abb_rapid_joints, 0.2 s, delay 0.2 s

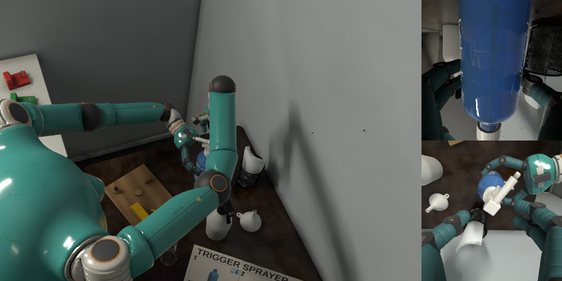R joints 101 21 -57 55 75 -100 -25, 585 9 935, 0 0 -100, 21 98 0, 57, tips 0 -38 145, 12 37 146, -12 36 146. L joints 62 21 -30 35 -56 71 -16, 585 12 770, 5 -98 -21, 100 5 0, 65, tips 0 41 145, 12 -42 146, -12 -41 147. Torso joints 443. Base. Camera -138 -643 2300, 42 39 -82, 78 -62 11
T_ROB_R: MoveAbsJ [101.3,20.5,-56.9,54.6,75.3,-99.7,-25.4], vmax, fine, tool0;
T_ROB_R: g_MoveTo 57.2;
T_ROB_R: Set_thumb [0.0,-37.8,145.1];
T_ROB_R: Set_index [11.5,36.5,146.3];
T_ROB_R: Set_middle [-11.5,36.5,146.2];
T_ROB_L: MoveAbsJ [62.0,21.5,-29.8,34.9,-56.1,70.7,-15.8], vmax, fine, tool0;
T_ROB_L: g_MoveTo 65.5;
T_ROB_L: Set_thumb [0.0,41.1,145.1];
T_ROB_L: Set_index [11.5,-42.2,146.4];
T_ROB_L: Set_middle [-11.5,-40.9,146.6];
Set_torso [442.7];
Set_base [0.0,0.0,0.0];

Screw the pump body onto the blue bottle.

T_ROB_R: MoveAbsJ [101.8,20.9,-58.9,54.3,77.2,-98.3,-73.2], vmax, fine, tool0;
T_ROB_R: g_MoveTo 57.8;
T_ROB_R: Set_thumb [0.0,-37.2,145.1];
T_ROB_R: Set_index [11.5,36.9,146.4];
T_ROB_R: Set_middle [-11.5,37.3,146.2];
T_ROB_L: MoveAbsJ [62.1,21.1,-29.8,33.9,-56.0,71.0,-16.3], vmax, fine, tool0;
T_ROB_L: g_MoveTo 50.9;
T_ROB_L: Set_thumb [0.0,7.0,135.8];
T_ROB_L: Set_index [11.5,-15.2,141.4];
T_ROB_L: Set_middle [-11.5,-11.9,140.6];
Set_torso [443.7];
Set_base [0.0,-0.2,0.0];
